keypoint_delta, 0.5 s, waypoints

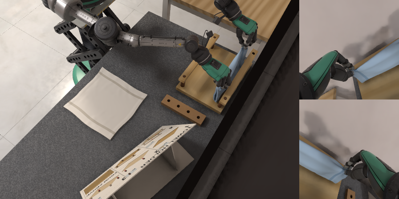R 292 931 627, 24 96 -16, 79 -29 -55, 1, tips 15 37 126, 25 51 126, 7 54 127, -10 43 56, -22 42 51. L 421 917 825, 24 96 -17, -78 29 55, 0, tips 15 -35 125, 24 -49 125, 6 -48 125, -10 -43 56, -22 -42 51. Base. Camera 1077, 0 86 51, 100 0 0

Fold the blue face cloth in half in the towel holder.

R491512506485503510479508514t501516495i497493498m499492496r500500500l500500500 L489513507481504515482508515t501486495i498507497m500504498r500500500l500500500 B500500500
